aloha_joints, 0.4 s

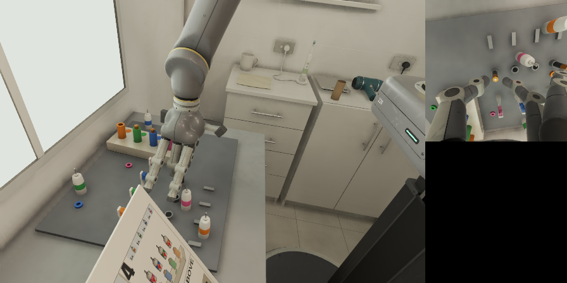R joints 13 50 9 110 -15 24 -85, 558 -26 80, 1 6 -100, 17 98 7, 26, tips 0 -26 176, 30 120 161, 0 23 178, -30 122 160. Torso joints 904. Base. Camera 429 451 523, 9 -81 -58, -98 -18 10
[0.221, 0.876, 0.155, 1.913, -0.256, 0.416, -1.483, 0.17, 0.000, -0.026, 0.176, 0.030, 0.120, 0.161, 0.000, 0.023, 0.178, -0.030, 0.122, 0.160, 0.904, 0.000, 0.000, 0.000]

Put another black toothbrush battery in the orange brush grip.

[0.216, 0.902, 0.150, 1.903, -0.256, 0.393, -1.473, 0.17, 0.000, -0.026, 0.176, 0.030, 0.125, 0.157, 0.000, 0.024, 0.178, -0.030, 0.126, 0.155, 0.904, 0.000, 0.000, 0.000]
